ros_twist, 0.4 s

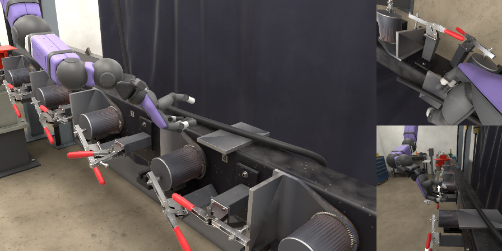R 602 249 1105, 32 95 -1, 11 -4 -99, 41, tips 15 20 122, 21 76 123, 4 76 123, -12 77 120, -27 77 107. Base. Camera 1280 -346 1436, -70 61 -38, 65 76 0

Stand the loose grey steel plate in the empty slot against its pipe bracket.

twist: {linear: {x: 0.012, y: 0.007, z: 0.002}, angular: {x: 0.04, y: 0.05, z: -0.01}}
gripper: {position: 0.042}
thumb: {thumb_x: 0.000, thumb_y: 0.000, thumb_z: 0.000}
index: {index_x: 0.000, index_y: 0.000, index_z: 0.000}
middle: {middle_x: 0.000, middle_y: 0.000, middle_z: 0.000}
ring: {ring_x: 0.000, ring_y: 0.000, ring_z: 0.000}
little: {little_x: 0.000, little_y: 0.003, little_z: 0.000}
cmd_vel: {linear: {x: 0.000, y: 0.000}, angular: {z: 0.000}}
